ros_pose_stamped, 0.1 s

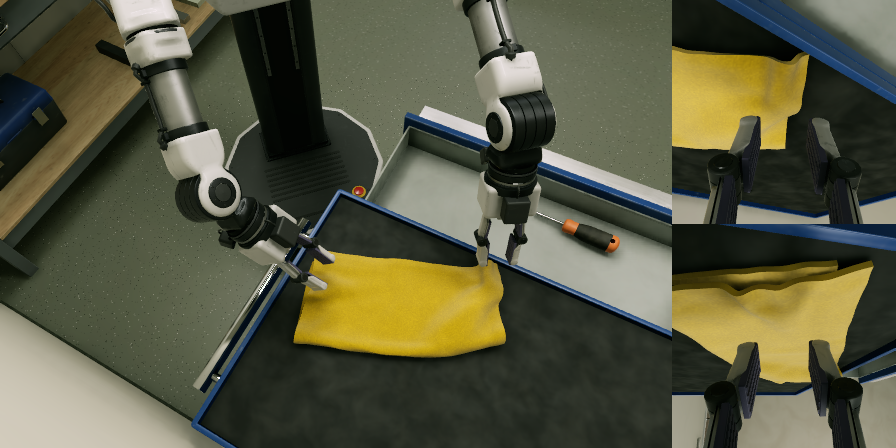R 755 -86 1022, 34 54 -77, -85 53 0, 34. L 819 179 1039, 39 -11 -91, 25 97 -1, 32. Camera 1087 -117 1766, -47 9 -88, 28 96 -5
right_pose: {position: {x: 0.7554, y: -0.0863, z: 1.0225}, orientation: {x: -0.458, y: 0.821, z: 0.165, w: 0.298}}
right_gripper: {position: 0.0342}
left_pose: {position: {x: 0.8195, y: 0.1789, z: 1.0386}, orientation: {x: 0.123, y: 0.970, z: -0.029, w: 0.207}}
left_gripper: {position: 0.0323}

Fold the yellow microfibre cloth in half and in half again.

right_pose: {position: {x: 0.7500, y: -0.0861, z: 1.0215}, orientation: {x: -0.470, y: 0.818, z: 0.156, w: 0.293}}
right_gripper: {position: 0.0302}
left_pose: {position: {x: 0.8194, y: 0.1789, z: 1.0388}, orientation: {x: 0.123, y: 0.970, z: -0.029, w: 0.207}}
